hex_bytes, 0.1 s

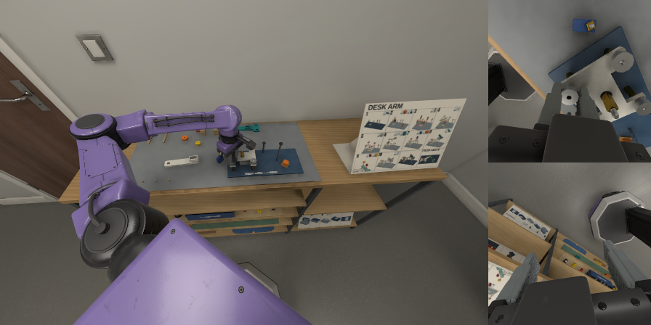R 468 312 21, 0 100 0, -64 0 -77, 94. L -50 523 427, 1 100 0, 65 0 76, 24. Base. Head 34 52. Camera 614, 0 78 62, 100 0 0

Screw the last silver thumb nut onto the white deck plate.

8008008008008008000008017FE83B800800800FC0800800800800800
